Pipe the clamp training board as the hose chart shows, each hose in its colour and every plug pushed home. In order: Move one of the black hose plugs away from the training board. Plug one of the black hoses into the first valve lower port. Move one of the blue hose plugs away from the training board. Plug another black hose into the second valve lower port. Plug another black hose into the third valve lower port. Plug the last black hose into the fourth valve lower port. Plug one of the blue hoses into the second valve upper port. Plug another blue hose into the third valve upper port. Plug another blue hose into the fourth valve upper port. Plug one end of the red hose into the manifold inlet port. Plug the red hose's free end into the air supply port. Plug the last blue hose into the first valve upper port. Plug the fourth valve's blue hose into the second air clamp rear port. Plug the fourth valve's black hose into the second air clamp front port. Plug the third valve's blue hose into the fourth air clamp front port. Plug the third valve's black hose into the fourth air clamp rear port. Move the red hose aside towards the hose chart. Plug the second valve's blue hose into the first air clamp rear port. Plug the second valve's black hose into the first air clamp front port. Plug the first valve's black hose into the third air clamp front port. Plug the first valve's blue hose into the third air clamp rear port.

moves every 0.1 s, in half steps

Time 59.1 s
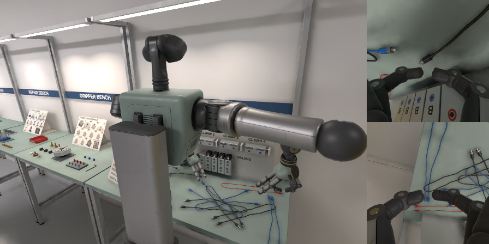C518 R603642433501600509401500515011t500485629i523602630m500513630r477602630e590549358 L521686550541591493490512599012t500515629i523397629m500486630r477398629e425585558

hold
hold
hold
hold
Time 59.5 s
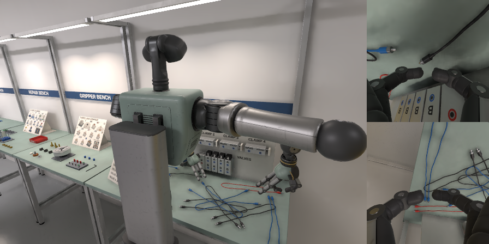C518 R603642433501600509401500515011t500485629i523602630m500513630r477602630e590549358 L521686550541591493490512599012t500515629i523397629m500486630r477398629e425585558

hold
hold
hold
hold
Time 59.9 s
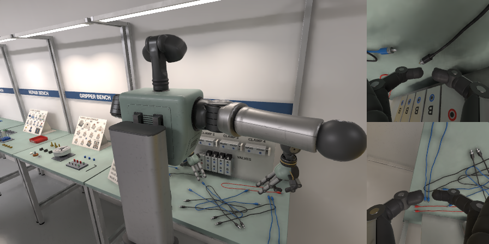C518 R603642433501600509401500515011t500485629i523602630m500513630r477602630e590549358 L521686550541591493490512599012t500515629i523397629m500486630r477398629e425585558

hold
hold
hold
hold
